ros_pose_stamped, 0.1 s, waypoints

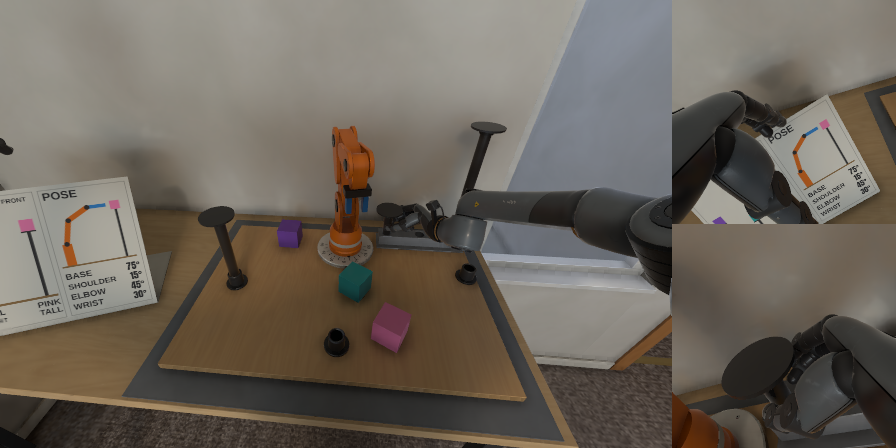R 771 -148 72, 30 81 -50, 94 -34 0, 33, tips 17 22 123, 26 71 125, 6 71 125, -13 41 67. L 505 543 364, 4 -17 -99, -96 -26 0, 96, tips 17 13 122, 29 -106 123, 6 -107 125, -13 -40 67. Base. Head 1 36. Camera 138 1 529, 81 1 -59, 1 -100 0
right_pose: {position: {x: 0.7708, y: -0.1479, z: 0.0717}, orientation: {x: -0.710, y: -0.498, z: -0.408, w: 0.286}}
right_gripper: {position: 0.0328}
right_thumb: {thumb_x: 0.0171, thumb_y: 0.0219, thumb_z: 0.1234}
right_index: {index_x: 0.0257, index_y: 0.0714, index_z: 0.1249}
right_middle: {middle_x: 0.0056, middle_y: 0.0710, middle_z: 0.1246}
right_ring: {ring_x: -0.0131, ring_y: 0.0407, ring_z: 0.0666}
left_pose: {position: {x: 0.5050, y: 0.5428, z: 0.3639}, orientation: {x: 0.792, y: -0.605, z: 0.068, w: 0.053}}
left_gripper: {position: 0.0960}
left_thumb: {thumb_x: 0.0168, thumb_y: 0.0129, thumb_z: 0.1219}
left_index: {index_x: 0.0291, index_y: -0.1060, index_z: 0.1235}
left_middle: {middle_x: 0.0056, middle_y: -0.1069, middle_z: 0.1246}
left_ring: {ring_x: -0.0131, ring_y: -0.0400, ring_z: 0.0670}
base: {forward: 0.0000, left: 0.0000, turn_left: 0.000}
head: {pan: 0.011, tilt: 0.633}

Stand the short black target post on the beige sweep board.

right_pose: {position: {x: 0.7728, y: -0.1459, z: 0.0717}, orientation: {x: -0.710, y: -0.500, z: -0.406, w: 0.286}}
right_gripper: {position: 0.0053}
right_thumb: {thumb_x: 0.0171, thumb_y: 0.0282, thumb_z: 0.1231}
right_index: {index_x: 0.0252, index_y: 0.0614, index_z: 0.1246}
right_middle: {middle_x: 0.0056, middle_y: 0.0617, middle_z: 0.1243}
right_ring: {ring_x: -0.0133, ring_y: 0.0408, ring_z: 0.0657}
left_pose: {position: {x: 0.5044, y: 0.5437, z: 0.3635}, orientation: {x: 0.792, y: -0.605, z: 0.068, w: 0.053}}
left_thumb: {thumb_x: 0.0168, thumb_y: 0.0126, thumb_z: 0.1220}
left_ring: {ring_x: -0.0129, ring_y: -0.0402, ring_z: 0.0671}
head: {pan: 0.029, tilt: 0.628}
